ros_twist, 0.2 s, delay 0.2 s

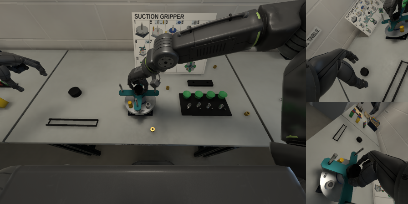R 418 60 131, 0 -2 -100, 29 96 -2, 26, tips 13 13 104, 14 67 106, 6 36 54, -7 33 48, -18 33 43. L 380 400 222, 0 0 -100, -91 42 0, 64, tips 12 -1 105, 20 -78 105, 5 -78 105, -9 -34 56, -18 -33 50. Base. Head 0 57. Camera 122 2 494, 54 0 -84, 0 -100 0

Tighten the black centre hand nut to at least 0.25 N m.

right_twist: {linear: {x: -0.001, y: 0.000, z: 0.002}, angular: {x: 0.01, y: 0.02, z: 1.54}}
right_gripper: {position: 0.028}
right_thumb: {thumb_x: 0.000, thumb_y: 0.000, thumb_z: 0.000}
right_index: {index_x: -0.005, index_y: -0.001, index_z: 0.000}
right_middle: {middle_x: 0.000, middle_y: 0.000, middle_z: 0.016}
right_ring: {ring_x: -0.002, ring_y: 0.005, ring_z: 0.016}
right_little: {little_x: 0.000, little_y: 0.000, little_z: 0.016}
left_twist: {linear: {x: 0.000, y: 0.000, z: 0.000}, angular: {x: 0.00, y: 0.00, z: 0.00}}
left_gripper: {position: 0.065}
left_thumb: {thumb_x: 0.000, thumb_y: 0.000, thumb_z: 0.000}
left_index: {index_x: 0.000, index_y: 0.000, index_z: 0.000}
left_middle: {middle_x: 0.000, middle_y: 0.000, middle_z: 0.000}
left_ring: {ring_x: 0.000, ring_y: 0.000, ring_z: 0.000}
left_little: {little_x: 0.000, little_y: 0.000, little_z: 0.000}
cmd_vel: {linear: {x: 0.000, y: 0.000}, angular: {z: 0.00}}
head: {pan: 0.00, tilt: 0.00}
